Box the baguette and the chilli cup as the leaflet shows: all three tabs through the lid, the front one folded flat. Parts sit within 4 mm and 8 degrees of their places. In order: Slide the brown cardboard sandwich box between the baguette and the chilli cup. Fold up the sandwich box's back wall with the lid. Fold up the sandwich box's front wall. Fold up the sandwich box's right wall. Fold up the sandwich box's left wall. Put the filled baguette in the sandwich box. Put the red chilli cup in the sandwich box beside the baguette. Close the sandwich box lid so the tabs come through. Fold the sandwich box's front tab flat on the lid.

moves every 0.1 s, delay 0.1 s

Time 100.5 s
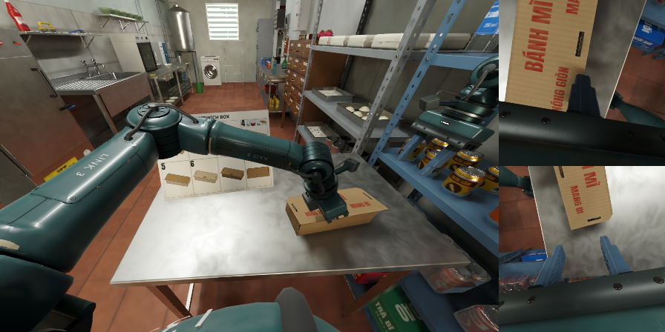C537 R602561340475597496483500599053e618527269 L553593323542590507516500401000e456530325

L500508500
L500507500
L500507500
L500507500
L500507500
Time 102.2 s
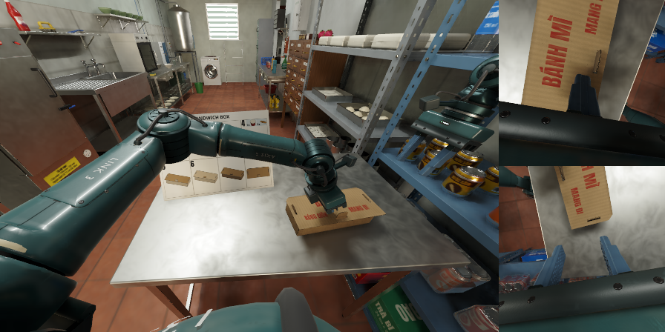C537 R602561340475597496483500599053e618527269 L559595332542591508518500402000e462532324

L518508502
L510512501
L504512500
L500510499
hold
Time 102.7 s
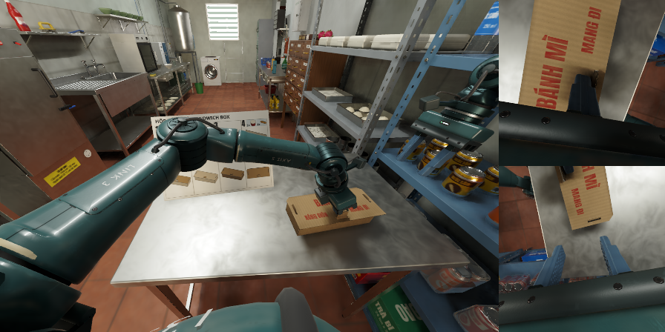C537 R602561340475597496483500599053e618527270 L564598333542590508518500402000e467535323

hold
L499502499
L500494499
L500485499
L501479499
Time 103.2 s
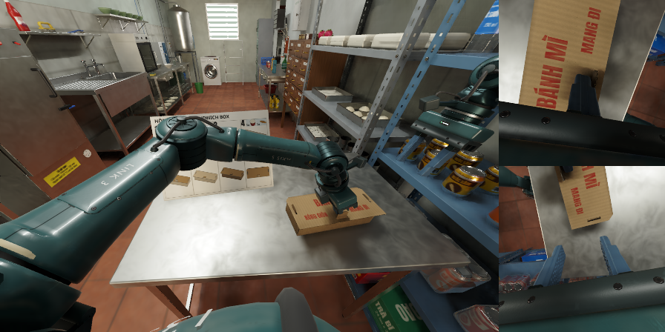C537 R602561340475597496483500599053e618527269 L564594332542591508518500402000e467533323

L507483494
L513492490500499500500
L511501491
L504506497
L500507503
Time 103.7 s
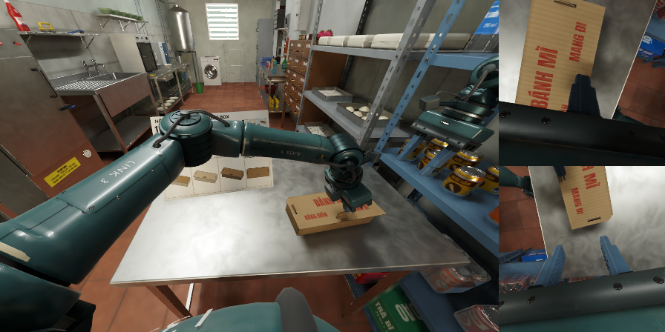C537 R602561340475597496483500599053e618527269 L568592329542591508519500402000e470532321

L499504506
L499504507
L499505507
L499507507
L499508506
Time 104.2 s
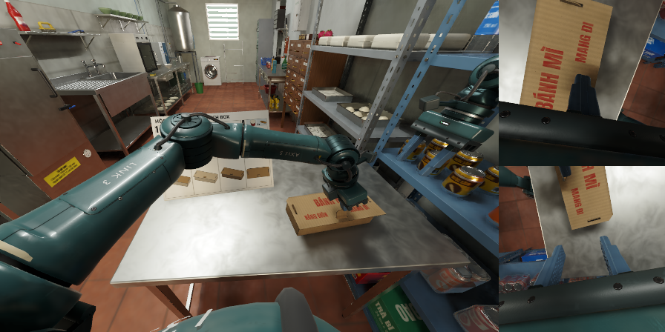C537 R602561340475597496483500599053e618527269 L567593332542591508519500402000e470533322

L499508506
L499507505
L500507504
L500508502
L500507501
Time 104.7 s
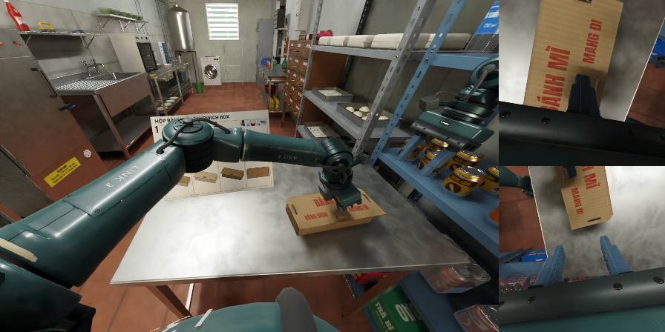C537 R602561340475597496483500599053e618527270 L567596334542590508519500402000e470535322

L500508501
hold
L500507500
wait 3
L500500500
L499492500499500501520
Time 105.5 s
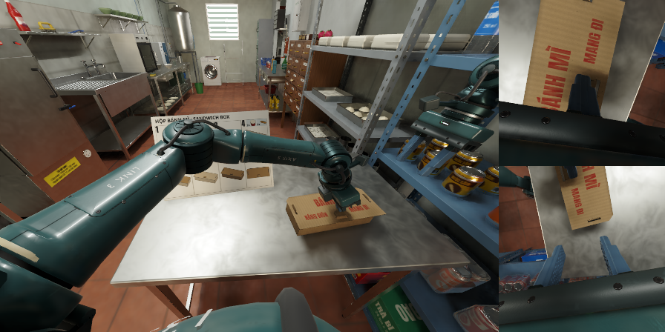C537 R602561340475597496483500599053e618527270 L567597335542590508519500402000e470536322

L497478499
L494467499500500500539
L491463498
L489464498500500500540
L488465498500500500532
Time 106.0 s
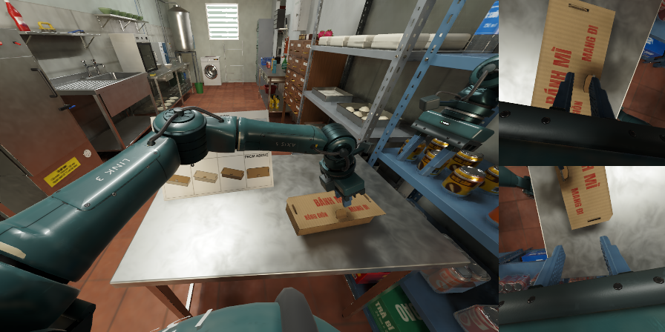C537 R602561340475597496483500599053e618527269 L563582334542591508519500402037e466527323

L488466498500500500533
L490472498
L493480498
L497489499
hold
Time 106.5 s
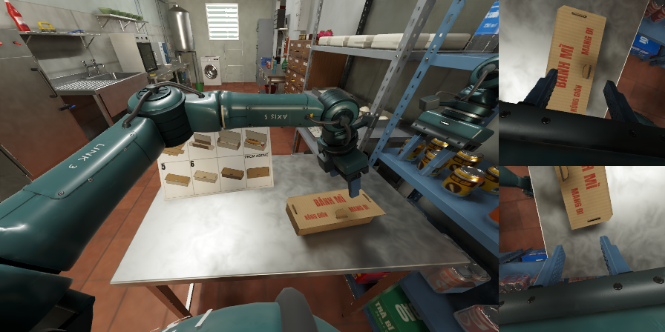C537 R602561340475597496483500599053e618527269 L559570333542591508519500402070e461521323

hold
hold
L502506500500500500489
L505511500500500500471
L508517500
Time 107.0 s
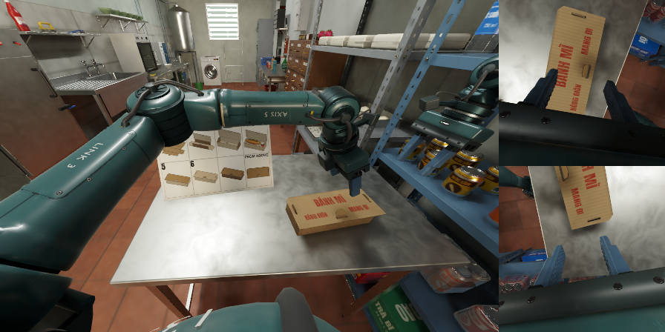C537 R602561340475597496483500599053e618527269 L561572333542591508519500402055e462522323

L509520500500500500464
L509522500
L509522500500500500466
L509522500
L508522500500500500476
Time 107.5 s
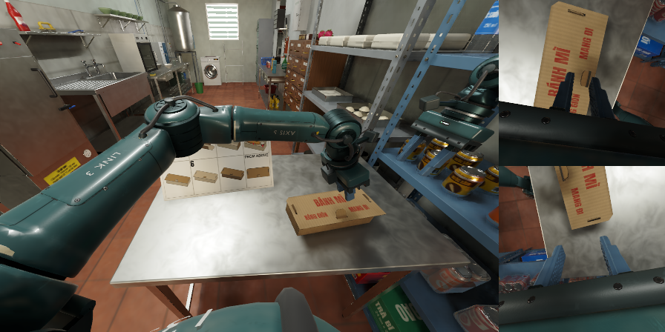C537 R602561340475597496483500599053e618527269 L565582333541591508519500402015e467528322

L506523500e507507498
Re500497499 L504523500e505508499
L503520500
L501517501
L500512502
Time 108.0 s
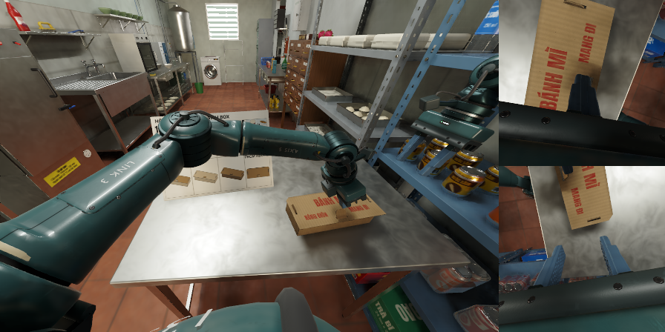C537 R602561340475597496483500599053e618527269 L567593333541591508519500402000e470533322

L499509503
L499507503
L499507503
L500507502
L500508501
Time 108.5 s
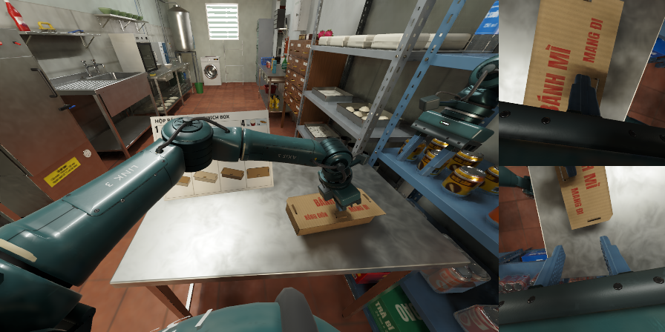C537 R602561340475597496483500599053e618527269 L567597334542591508519500402000e470535322

L500508501
L500509501
hold
L500507500
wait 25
L500500500
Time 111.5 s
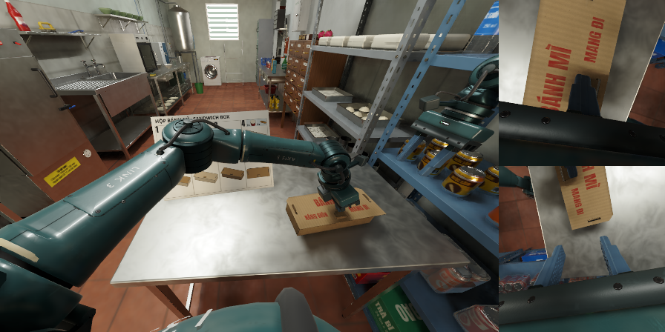C537 R602561340475597496483500599053e618527269 L567597335542590508519500402000e470536322

L499492500500500501520
L497479499
L494467498501500500537
L491463498
L489464498500500500539
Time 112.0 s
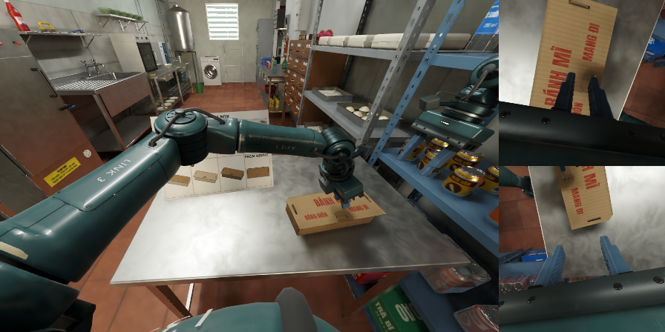C537 R602561340475597496483500599053e618527269 L564584334541591509519500402034e467529322

L488465498
L489466498500500500531
L491472498
L493480499
L496490499
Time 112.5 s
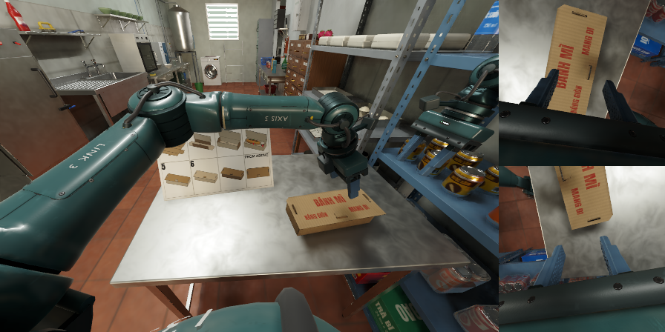C537 R602561340475597496483500599053e618527269 L559570333542591508519500402070e461521323

hold
hold
hold
hold
hold
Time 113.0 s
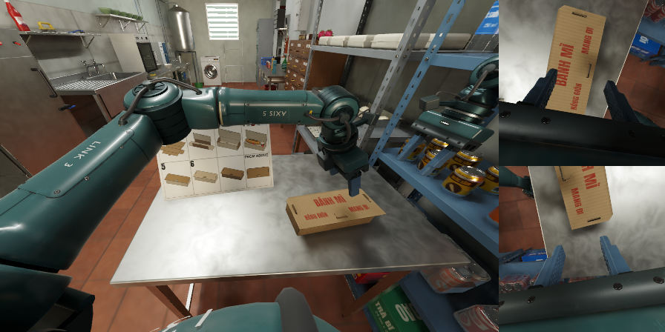C537 R602561340475597496483500599053e618527269 L559570333542591508519500402070e461520323

hold
hold
hold
hold
hold
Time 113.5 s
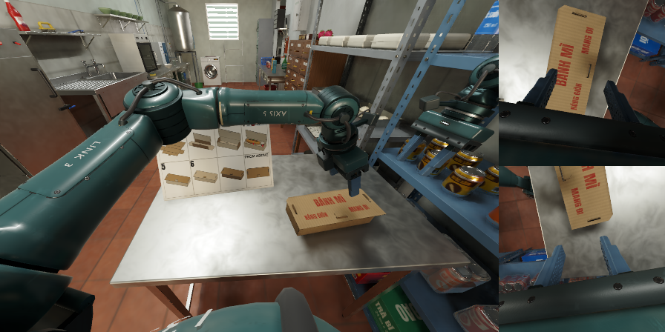C537 R602561340475597496483500599053e618527269 L559570333542591508519500402070e461520323

done
